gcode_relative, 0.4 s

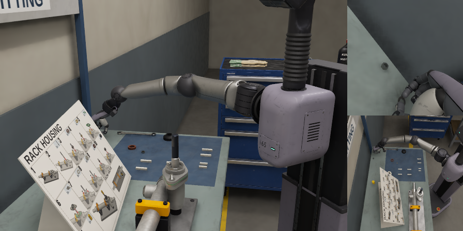R 455 -667 14, 0 0 -100, 83 -56 0, 4, tips 15 26 91, 15 49 92, 5 37 58, -8 34 52. Base. Camera 782 759 572, -41 -86 -31, -90 43 -1

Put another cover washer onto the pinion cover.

G91 G1 X0.2 Y-0.2 Z3.0 A0.0 B0.0 C0.0 S0.0
M100 (index) 0.0 -1.2 0.4
M100 (middle) 0.0 0.0 -1.5
M100 (ring) 0.0 0.5 -1.3
